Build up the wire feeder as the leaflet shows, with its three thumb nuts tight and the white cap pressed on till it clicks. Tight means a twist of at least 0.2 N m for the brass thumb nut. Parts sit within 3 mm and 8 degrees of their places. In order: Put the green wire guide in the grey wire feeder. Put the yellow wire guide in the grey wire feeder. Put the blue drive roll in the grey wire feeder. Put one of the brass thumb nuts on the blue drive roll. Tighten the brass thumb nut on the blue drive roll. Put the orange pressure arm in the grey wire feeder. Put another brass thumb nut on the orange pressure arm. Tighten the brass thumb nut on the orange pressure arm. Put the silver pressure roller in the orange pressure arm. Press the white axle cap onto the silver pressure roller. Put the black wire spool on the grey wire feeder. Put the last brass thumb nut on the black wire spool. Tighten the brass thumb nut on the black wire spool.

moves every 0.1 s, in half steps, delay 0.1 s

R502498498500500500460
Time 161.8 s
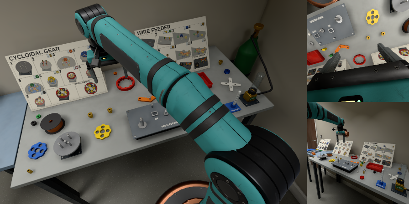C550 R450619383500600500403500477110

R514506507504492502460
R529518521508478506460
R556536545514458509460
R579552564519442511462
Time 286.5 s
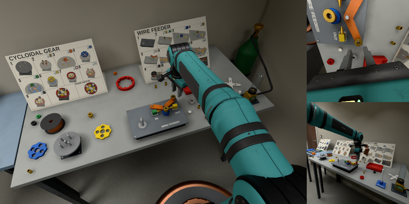C550 R519660398500600507440495580032

R542498508516456493518
R542502506516456493500
R540504506514456491500
R538508506514456491500
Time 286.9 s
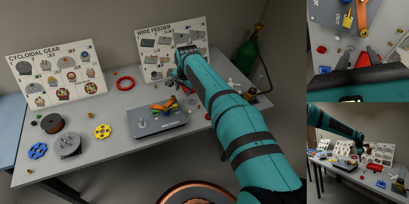C550 R527661400501599516421491560050

R538508504515456489500
R538512504513458489500
R538514504513458487500
R538518504513458487500
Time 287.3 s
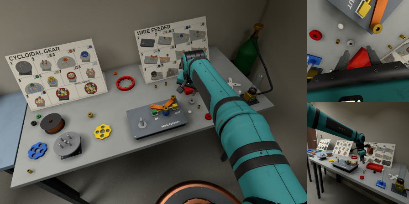C550 R533662401502597524407493536050

R536526502513458487500
R530536501509466488500
R520544501506476490500
R510534500
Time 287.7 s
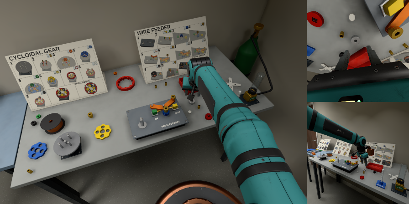C550 R539668402502595531401498513050

R504518498502494498500
hold
hold
hold
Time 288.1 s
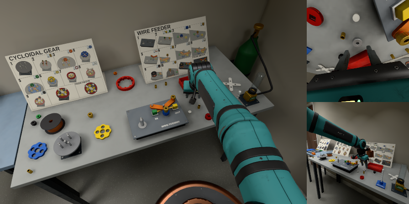C550 R540671402503595532400500509050

R498514498500502500500
R498530500500504500500
R498544500
R500546500
R500538498
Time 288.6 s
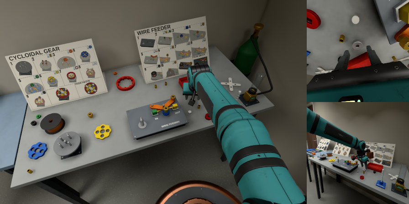C550 R540676402503595532401500510050

R500530498
hold
hold
hold
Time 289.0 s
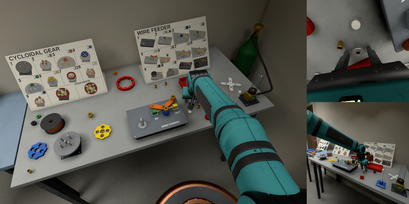C550 R540682402503595532401500511050

R500498498
hold
R500498498500500500460
R500498498500500500460
R500498498500500500460
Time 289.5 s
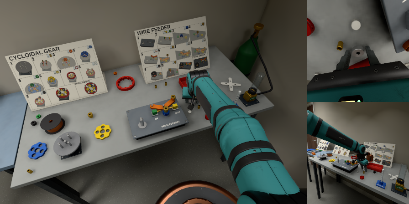C550 R540682402503595532401500511033

R500498498500500500490
R500498498500500500490
R500498498500500500490
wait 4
R496472498
R492444492500496500500
R475414479500490500500
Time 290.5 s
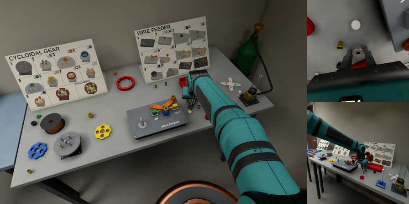C550 R539679402503595532401500510033

R456402464500480500500
R432404453500474500500
R414414448500470500500
R400432449500468502500
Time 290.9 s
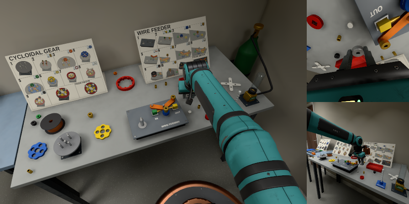C550 R531664396500595532400500499033

R388450453500466502500
R382476456500466502500
R382496460500468502500
R409522470500476502500
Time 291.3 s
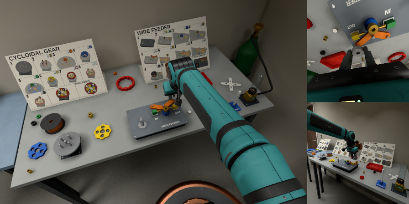C550 R512657388494595531402501479033

R441538479500484502500
R475534489
hold
hold
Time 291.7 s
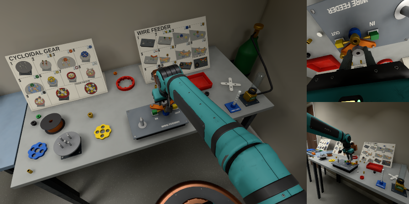C550 R502662385491595531404500470033

R500498498
hold
R500500498
R500502498
R500504498
R500504498
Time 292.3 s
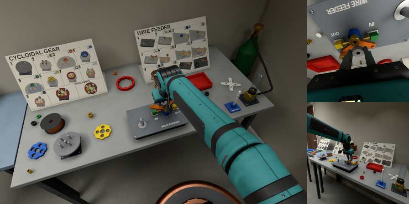C550 R502662385490595531405500470033

R500506498
R500506498
R500508498
R500512498
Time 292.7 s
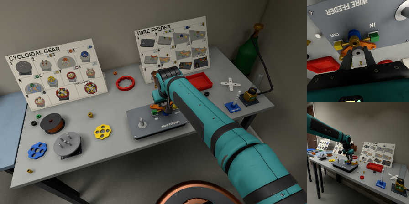C550 R502664385490595531405500470033

R500518498
R500522498
R500522498
R500518498
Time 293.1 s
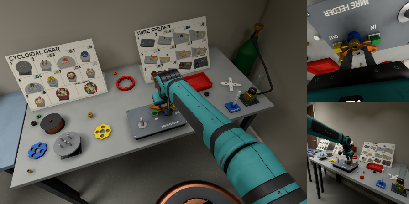C550 R502668385490595531405500470033

R500512498
R500506498
hold
hold
R500502498498500500510
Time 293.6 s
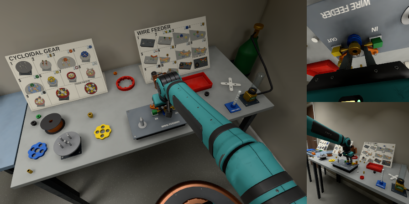C550 R502670385490595531405500470033

R500502498498500500506
hold
hold
hold
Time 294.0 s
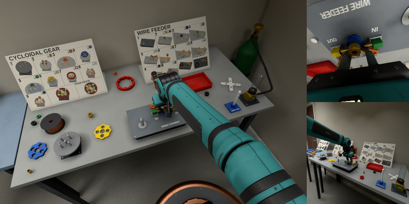C550 R502670385490595530405500470039

hold
R502478500
R506458500
R522440501502502502500
R544440504502506502500
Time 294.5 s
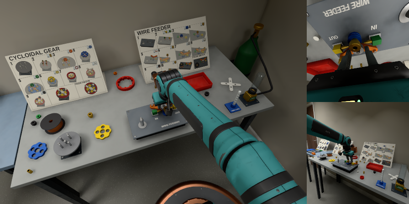C550 R502666385490595530405500470039

R568452503502508502500
R588468502500508502500
R602488497500504500500
R610506493500500498494
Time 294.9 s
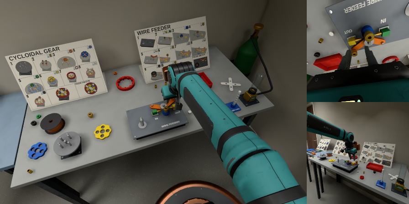C550 R514659386490595531403498474039

R607534491
R595554491498498496500
R566564493
R538560496
